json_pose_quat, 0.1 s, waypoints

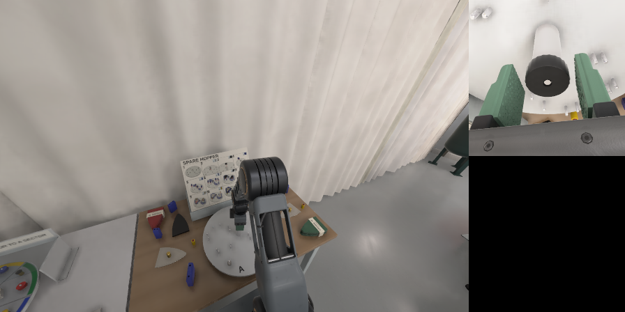R 458 -80 935, 0 0 -100, -93 36 0, 51. Base. Camera 23 132 1643, 78 -33 -54, -39 -92 0
{"arm": {"position": [0.458, -0.080, 0.935], "rotation": [0.001, 0.565, -0.825, 0.000], "gripper": 0.051}, "base": [0.000, 0.000, 0.000]}

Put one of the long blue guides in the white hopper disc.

{"arm": {"position": [0.454, -0.067, 0.953], "rotation": [0.001, 0.565, -0.825, -0.001], "gripper": 0.039}, "base": [0.000, 0.000, -0.001]}
